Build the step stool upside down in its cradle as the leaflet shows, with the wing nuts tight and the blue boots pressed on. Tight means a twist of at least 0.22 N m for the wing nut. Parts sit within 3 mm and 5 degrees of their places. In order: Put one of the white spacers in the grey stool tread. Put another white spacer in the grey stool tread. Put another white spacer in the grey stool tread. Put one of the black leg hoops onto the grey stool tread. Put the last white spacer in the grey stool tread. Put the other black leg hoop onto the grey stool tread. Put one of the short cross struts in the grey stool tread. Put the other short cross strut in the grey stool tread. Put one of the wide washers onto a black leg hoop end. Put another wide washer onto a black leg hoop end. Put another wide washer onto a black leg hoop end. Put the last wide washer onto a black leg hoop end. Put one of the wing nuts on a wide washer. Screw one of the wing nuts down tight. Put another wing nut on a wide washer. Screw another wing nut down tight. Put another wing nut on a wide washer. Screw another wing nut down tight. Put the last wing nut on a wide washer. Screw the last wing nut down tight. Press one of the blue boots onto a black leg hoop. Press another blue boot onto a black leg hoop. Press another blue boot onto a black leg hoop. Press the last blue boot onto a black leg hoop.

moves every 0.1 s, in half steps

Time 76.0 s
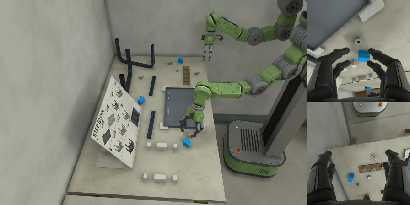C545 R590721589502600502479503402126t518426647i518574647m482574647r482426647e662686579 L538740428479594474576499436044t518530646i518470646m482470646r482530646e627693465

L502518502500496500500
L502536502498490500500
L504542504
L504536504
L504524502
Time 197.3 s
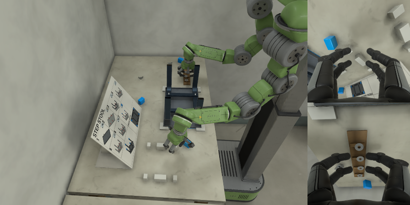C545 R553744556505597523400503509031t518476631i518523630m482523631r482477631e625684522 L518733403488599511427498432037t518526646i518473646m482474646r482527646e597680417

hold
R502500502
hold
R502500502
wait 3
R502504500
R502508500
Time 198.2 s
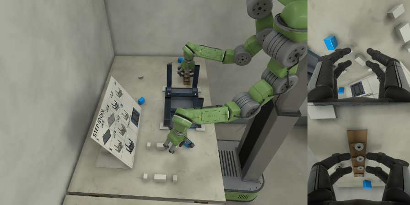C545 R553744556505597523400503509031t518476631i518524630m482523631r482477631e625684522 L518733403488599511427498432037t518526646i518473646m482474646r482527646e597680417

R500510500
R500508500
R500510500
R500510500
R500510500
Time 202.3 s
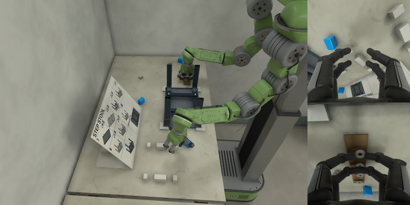C545 R552750556505597523400503509018t518486630i518520630m482506630r482493630e624685522 L518733403488599511427498432037t518526646i518473646m482474646r482527646e597680417

R473430508496514500500t500503499i500496499m500497499r500503499
R455416510494522500500i500495499m500496499r500504499
R448406506490524503500t500504498i500495498m500495498r500505498
R452402498488520503500i500493497m500494497
R465402483490518501500t500505497m500494496r500506496
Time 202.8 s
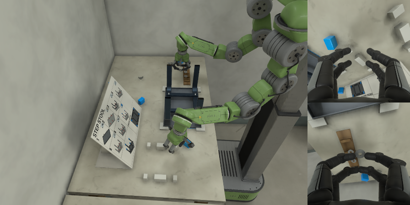C545 R541728557506599516403502525018t518487631i518520631m482506630r482494630e611679526 L518733403488599511427498432037t518526646i518473646m482474646r482527646e597680417

R477406466494514500500i500492496m500493496r500507496
R492414446496510500500t500506497i500491496
R503422434496508500500m500492496e499442488
R512430423e513436483
R520440418500500498500
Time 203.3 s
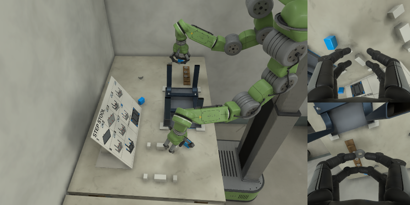C545 R539706542506599511406502534017t518487631i518520631m482505630r482494630e608666524 L518733403488599511427498432037t518526646i518473646m482474646r482527646e597680417

R521462414500494498500
R515484413500488500500
R507506411502486498500
R501524412504488498500e493508483
R512548423504490498500e507518485
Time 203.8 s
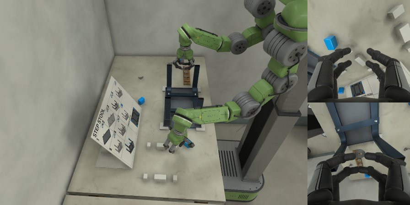C545 R541703519506599514403502526017t518487631i518520631m482505630r482494630e611663519 L518733403488599511427498432037t518526646i518473646m482474646r482527646e597680417

R531566441506490498500e525530492 Le498502500
R551578462506488500500
R564582477504486500500t500504497i500493497m500495497r500505497
R567580489504486500500t500503498i500496498m500497498r500503498
R562574493504488500500
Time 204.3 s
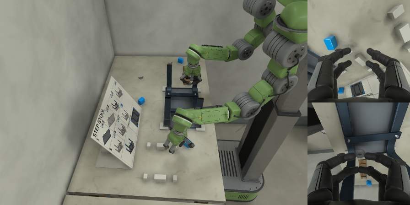C545 R552721509506598520401502516017t518487631i518520631m482505630r482494630e623674520 L518733403488599511427498432037t518526646i518473646m482474646r482527646e597680417

R548560498504490500500
R532544501502492500500
R520526502
R512512501500498500500
hold
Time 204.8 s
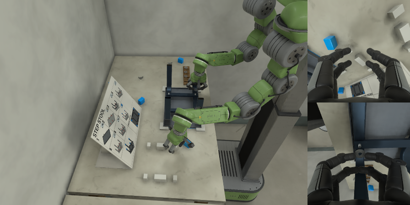C545 R561733509504597523400502509018t518487631i518520631m482506630r482493630e630679523 L518733403488599511427498432037t518526646i518473646m482474646r482527646e597680417

hold
hold
R502502500
R500506500
R500510500
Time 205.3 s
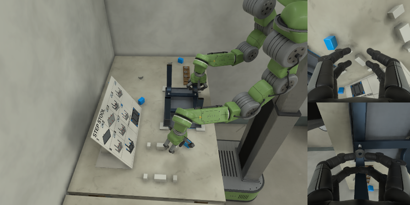C545 R561734509504597523400502509018t518487631i518520631m482506630r482493630e630679523 L518733403488599511427498432037t518526646i518473646m482474646r482527646e597680417

R500510502
R502510502
R502510502
R502510502
R500510500
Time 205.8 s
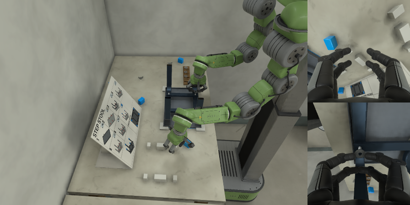C545 R561737509504597523400502509018t518487631i518520631m482506630r482493630e630680523 L518733403488599511427498432037t518526646i518473646m482474646r482527646e597680417

R500510500
R502510502
R502510502
R502510500
R502510498
